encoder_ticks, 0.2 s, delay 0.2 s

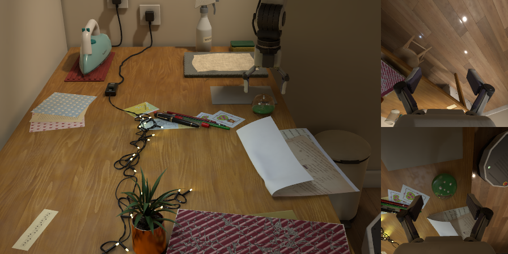R joints 131 61 105 -78 -36 -17, 418 -536 824, 1 1 -100, -62 78 0, 92. L joints 122 0 68 0 -54 0, 680 247 989, 0 0 -100, 0 100 0, 96. Torso joints 685. Camera 1439 154 1366, -63 -61 -48, -70 72 0
3542,2746,3237,1156,1644,1858,92,3434,2049,2822,2048,1438,2048,96,685

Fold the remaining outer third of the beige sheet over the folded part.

3551,2764,3241,1133,1627,1848,92,3434,2048,2822,2047,1439,2049,96,685
